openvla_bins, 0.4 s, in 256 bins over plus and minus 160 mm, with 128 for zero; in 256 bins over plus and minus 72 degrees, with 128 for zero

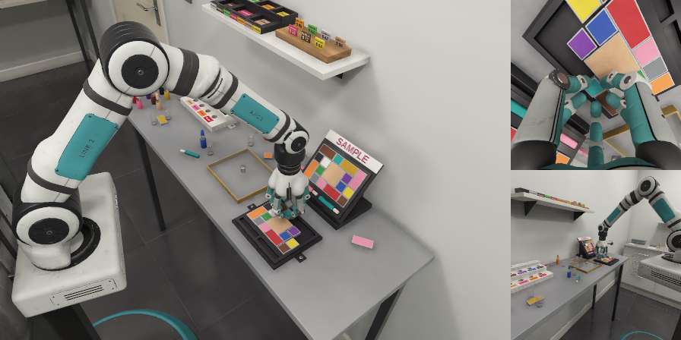R 91 110 1059, 3 76 65, -54 -53 65, 31, tips 0 -24 147, 22 -7 146, 14 19 147, -14 19 147, -22 -7 147. Base. Camera 826, 0 -74 -67

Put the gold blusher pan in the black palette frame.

121 114 125 129 131 131 57 128 126 128 131 127 128 130 130 128 127 131 128 125 127 128 128 128 128
